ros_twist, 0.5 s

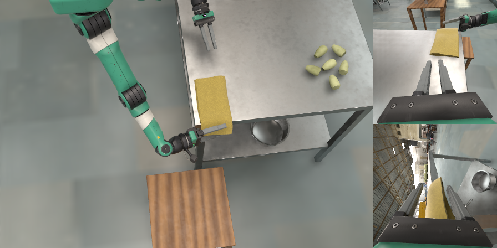R 415 -462 817, 96 24 -12, -12 -3 -99, 62. L 419 -128 906, 18 -83 -53, -98 -22 0, 18. Base. Camera 196 -1057 2316, 5 39 -92, 99 -12 1

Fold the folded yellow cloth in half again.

right_twist: {linear: {x: 0.000, y: 0.000, z: 0.000}, angular: {x: 0.00, y: 0.00, z: 0.00}}
right_gripper: {position: 0.055}
left_twist: {linear: {x: 0.000, y: 0.000, z: 0.000}, angular: {x: 0.00, y: 0.00, z: 0.00}}
left_gripper: {position: 0.018}
cmd_vel: {linear: {x: 0.000, y: 0.000}, angular: {z: 0.000}}
